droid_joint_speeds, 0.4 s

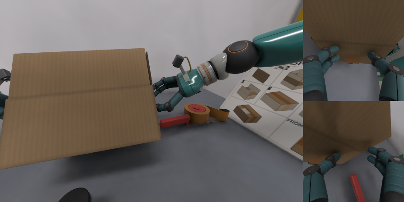R joints 78 55 -85 95 133 -22 12, 511 -11 928, 19 82 -54, 96 -3 29, 63, tips 0 -39 145, 12 41 146, -12 41 147. L joints 25 54 -7 80 -60 92 -135, 417 287 920, -4 -91 -42, -77 -24 59, 67, tips 0 42 145, 12 -42 147, -12 -41 147. Torso joints 485. Base. Head 0 26. Camera 200 0 1073, 90 0 -44, 0 -100 0

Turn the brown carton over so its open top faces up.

[-0.11, -0.06, 0.04, -0.07, -0.03, 0.00, -0.08, 0.43, 0.000, -0.007, 0.000, 0.000, 0.000, 0.000, 0.000, 0.000, 0.000, -0.27, 0.04, 0.14, 0.46, -0.39, -0.38, -0.47, 0.49, 0.000, 0.000, 0.000, 0.000, 0.000, 0.000, 0.000, 0.000, 0.000, 0.000, 0.000, 0.000, 0.000, 0.00, 0.00]
